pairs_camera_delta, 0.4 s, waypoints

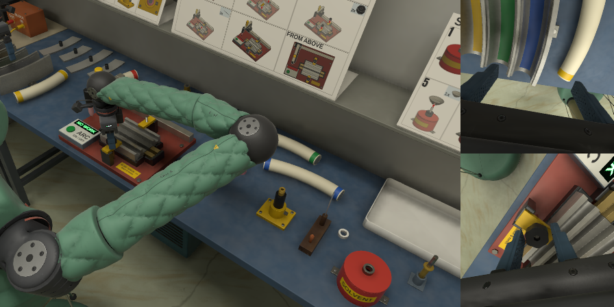R -384 -42 1310, -8 73 68, -30 -67 68, 40. L -854 -385 1523, -8 73 68, 79 46 -40, 110. Camera 992, 8 -73 -68

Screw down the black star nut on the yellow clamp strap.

R: position x=+0 y=+0 z=+0 rotation rx=+4.3 ry=-37.1 rz=-34.5 | L: position x=+0 y=+0 z=+0 rotation rx=+0.0 ry=+0.0 rz=+0.1
